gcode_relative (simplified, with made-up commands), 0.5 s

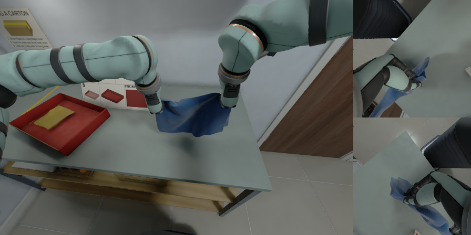R 529 -82 1050, 78 4 -62, -62 -7 -78, 0, tips 12 32 106, 20 41 105, 6 41 107. L 517 125 1017, 80 -2 -60, 59 20 78, 0, tips 13 -29 105, 16 -42 105, 4 -40 105. Base. Head 8 36. Camera 178 13 1313, 68 11 -73, 14 -99 -3

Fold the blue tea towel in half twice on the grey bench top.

T1 G91 G1 X-9.8 Y-12.1 Z-15.1 A1.5 B1.9 C-3.9 S0.0
T2 G91 G1 X1.5 Y9.8 Z14.5 A8.3 B3.6 C-5.6 S0.0
